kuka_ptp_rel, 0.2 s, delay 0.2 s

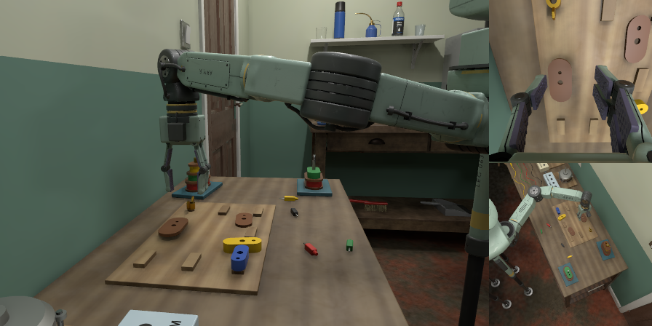R joints -32 100 84 81 81 98 50, 800 -92 904, -1 0 -100, -98 18 1, 62. Torso joints 615. Base. Camera 685 650 1098, -2 -98 -20, -100 2 -1

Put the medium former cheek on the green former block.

PTP_REL {A1 -0.18, A2 -0.70, A3 0.57, A4 0.12, A5 0.55, A6 -0.73, A7 0.20}
